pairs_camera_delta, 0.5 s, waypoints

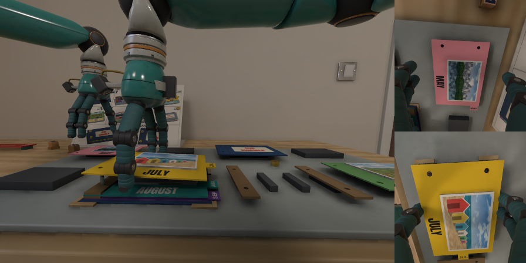R -84 47 232, -5 99 14, 3 -14 99, 105, tips 0 -61 146, 12 61 147, -12 61 147. L -284 -7 405, -1 100 10, 1 -10 100, 126, tips 0 73 145, 12 -71 147, -12 -71 147. Base. Head 1 6. Camera 118, 0 -99 -10

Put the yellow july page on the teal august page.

R: position x=+0 y=+11 z=+1 rotation rx=-0.8 ry=+0.1 rz=-1.4 grip=-15 thumb thumb_x=+0 thumb_y=+7 thumb_z=+1 index index_x=+0 index_y=-7 index_z=+1 middle middle_x=+0 middle_y=-6 middle_z=+1 | L: position x=+0 y=+0 z=+0 grip=-1 thumb thumb_x=+0 thumb_y=+0 thumb_z=+0 index index_x=+0 index_y=+0 index_z=+0 middle middle_x=+0 middle_y=+0 middle_z=+0 | base forward=+0 left=+0 turn_left=+0.0 | head pan=+0.1 tilt=+0.0
